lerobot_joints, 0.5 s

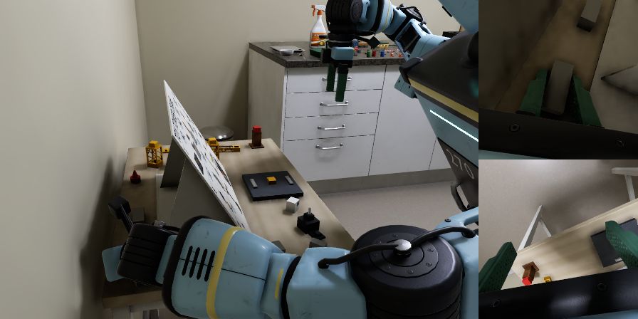R joints 53 108 8 135 122 -96 45, 308 -370 223, 0 0 -100, 0 100 0, 110. L joints 110 23 -87 50 -54 42 -59, 750 91 18, 36 -72 -59, -89 -46 1, 28. Torso joints 296. Base. Camera 546 635 456, 2 -92 -40, -100 -3 1
{"right_j1.pos": 52.9, "right_j2.pos": 108.4, "right_j3.pos": 8.0, "right_j4.pos": 135.1, "right_j5.pos": 121.8, "right_j6.pos": -95.9, "right_j7.pos": 44.9, "right_grip.pos": 100, "left_j1.pos": 110.3, "left_j2.pos": 22.8, "left_j3.pos": -86.6, "left_j4.pos": 49.8, "left_j5.pos": -53.9, "left_j6.pos": 41.9, "left_j7.pos": -58.8, "left_grip.pos": 25, "t1.pos": 296.2, "forward.pos": 0.0, "left.pos": 0.0, "turn_left.pos": 0.0}

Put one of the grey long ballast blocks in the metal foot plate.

{"right_j1.pos": 53.1, "right_j2.pos": 108.3, "right_j3.pos": 7.9, "right_j4.pos": 135.1, "right_j5.pos": 121.8, "right_j6.pos": -96.0, "right_j7.pos": 44.9, "right_grip.pos": 100, "left_j1.pos": 112.4, "left_j2.pos": 23.8, "left_j3.pos": -87.1, "left_j4.pos": 52.0, "left_j5.pos": -54.5, "left_j6.pos": 42.4, "left_j7.pos": -56.1, "left_grip.pos": 0, "t1.pos": 296.2, "forward.pos": 0.1, "left.pos": -0.1, "turn_left.pos": 0.0}
